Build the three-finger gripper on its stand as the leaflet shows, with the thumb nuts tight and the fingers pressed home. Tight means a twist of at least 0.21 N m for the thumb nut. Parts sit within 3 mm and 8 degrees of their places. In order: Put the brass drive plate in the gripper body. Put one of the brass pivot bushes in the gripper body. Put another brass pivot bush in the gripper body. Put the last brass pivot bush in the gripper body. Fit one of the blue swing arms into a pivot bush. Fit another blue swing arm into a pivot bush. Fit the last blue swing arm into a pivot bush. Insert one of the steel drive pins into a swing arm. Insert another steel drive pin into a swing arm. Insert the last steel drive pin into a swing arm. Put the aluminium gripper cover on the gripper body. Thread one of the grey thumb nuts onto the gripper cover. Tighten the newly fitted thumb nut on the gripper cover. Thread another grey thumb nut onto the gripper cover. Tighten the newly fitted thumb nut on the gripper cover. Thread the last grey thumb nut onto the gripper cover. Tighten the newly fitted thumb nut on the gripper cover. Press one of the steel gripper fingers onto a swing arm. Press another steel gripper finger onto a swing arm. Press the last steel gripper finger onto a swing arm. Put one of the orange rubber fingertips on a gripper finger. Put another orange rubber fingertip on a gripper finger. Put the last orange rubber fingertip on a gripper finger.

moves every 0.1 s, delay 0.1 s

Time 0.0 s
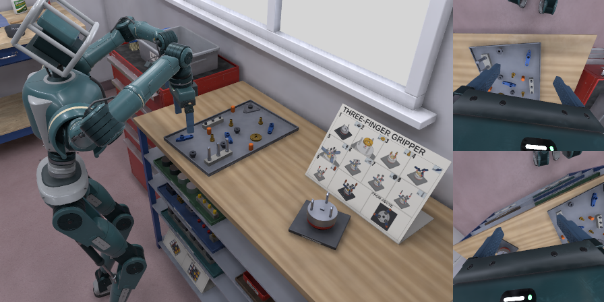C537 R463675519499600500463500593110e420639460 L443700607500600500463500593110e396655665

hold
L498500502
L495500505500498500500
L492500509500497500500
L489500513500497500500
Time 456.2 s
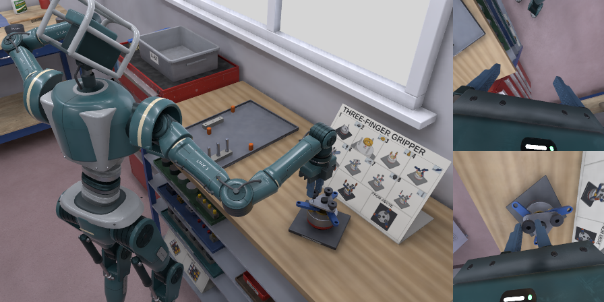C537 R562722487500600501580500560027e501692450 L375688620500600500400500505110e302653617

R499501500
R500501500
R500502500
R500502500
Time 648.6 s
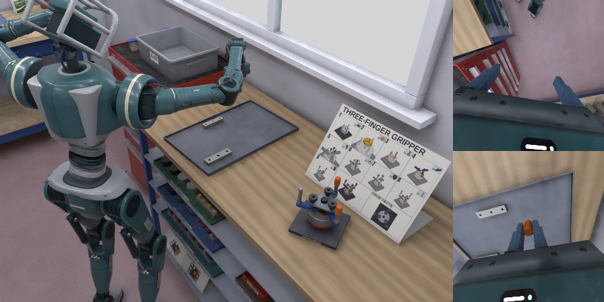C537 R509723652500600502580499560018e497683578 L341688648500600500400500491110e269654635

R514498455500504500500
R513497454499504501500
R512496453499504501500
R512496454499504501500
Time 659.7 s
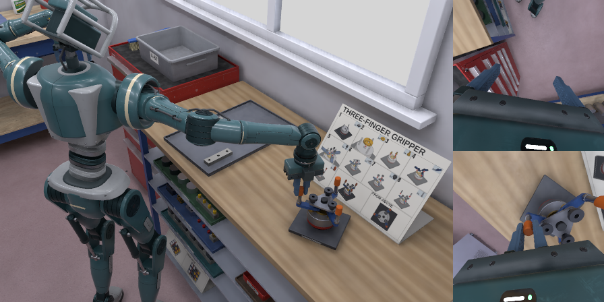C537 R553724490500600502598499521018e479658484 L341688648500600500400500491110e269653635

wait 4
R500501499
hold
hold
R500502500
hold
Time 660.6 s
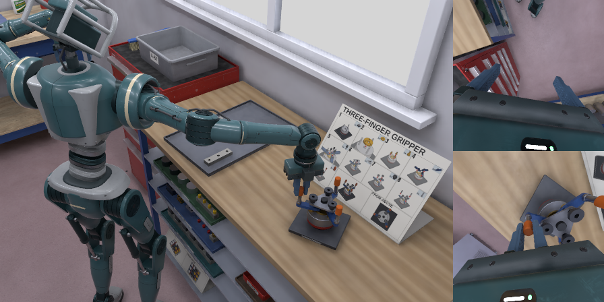C537 R553724490500600502598499521018e479658484 L341688648500600500400500491110e269653635

hold
R500503500
hold
hold
R500504500
hold
R500505500
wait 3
R500506500
hold
R501501500
hold
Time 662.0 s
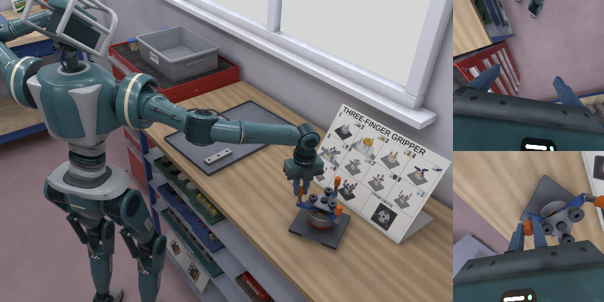C537 R553724490501600502598499520018e479658484 L340688648500600500400500491110e269653635

hold
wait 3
R500501500500500500515
R500501500500500500510
R500501500
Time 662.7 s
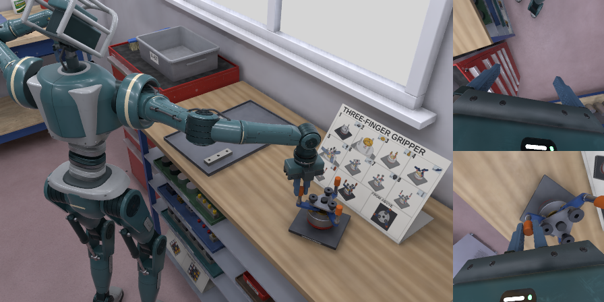C537 R553724490500600502598499521022e479658484 L341688648500600500400500491110e269653635

hold
hold
hold
R500497500
R500494500
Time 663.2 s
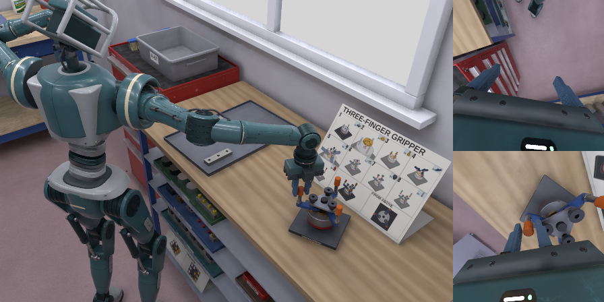C537 R553725490500600502598499521028e479658484 L341688648500600500400500491110e269653635

R500488500
R500482500500500500540
R500476500500500500540
R499471500500500500537
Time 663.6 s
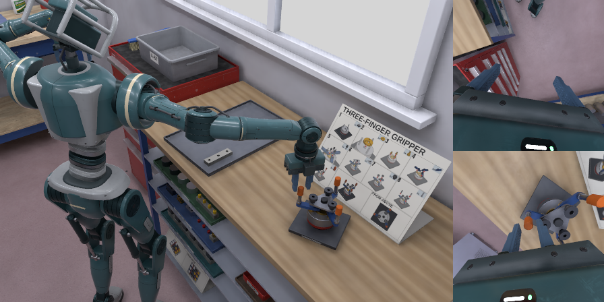C537 R553719490500600502598499521033e478656484 L341688648500600500400500491110e269653635

R495467502
R490465505
R482471509
R475478512e479489489
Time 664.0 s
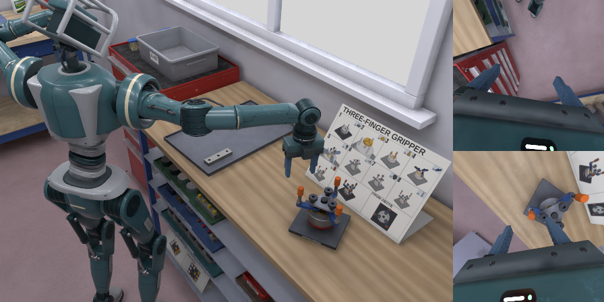C537 R550703492501600502598499521070e476650483 L341688648500600500400500491110e269653635

R472485513
R473490512
R477493511
R481495509
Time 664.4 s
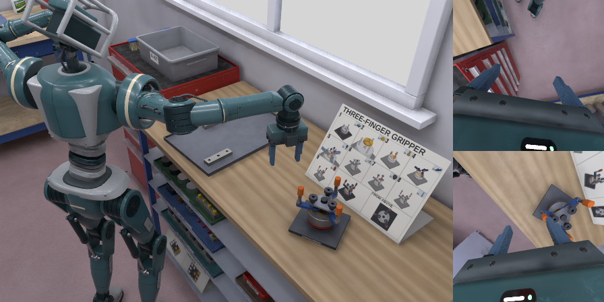C537 R538697497501600501598499521070e466645479 L341688648500600500400500491110e270654635

R487497505
R493498503
hold
hold
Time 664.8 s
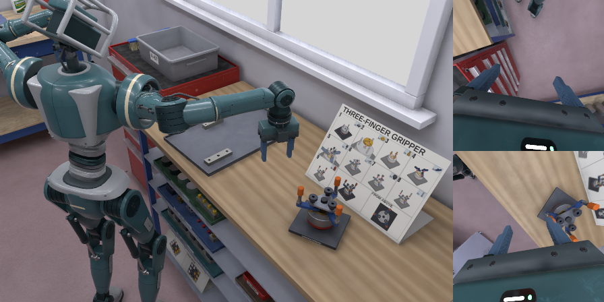C537 R533696500501600502598499521070e461644477 L341688648500600500400500491110e270654635

R500501500
hold
hold
hold
hold
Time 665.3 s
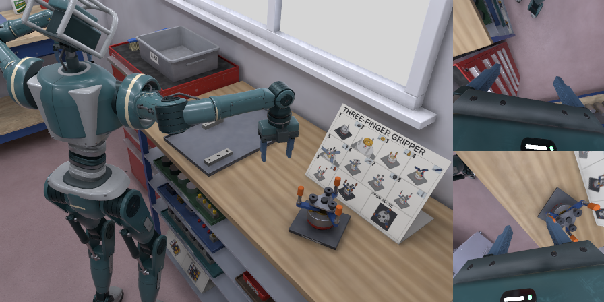C537 R533696500500600502598499521070e461644477 L341688648500600500400500491110e269654635

hold
hold
hold
hold
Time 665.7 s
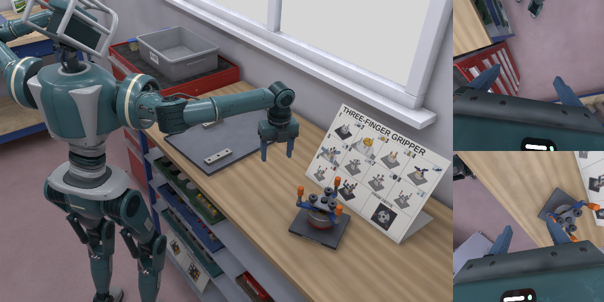C537 R533696500500600502598499521070e461644477 L341688648500600500400500491110e269654635

hold
hold
hold
hold
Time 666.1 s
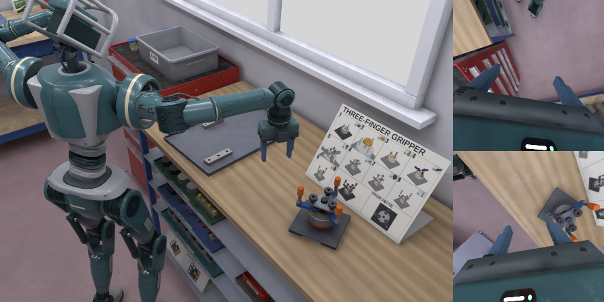C537 R533696500500600502598499521070e461644477 L341688648500600500400500491110e269654635

done
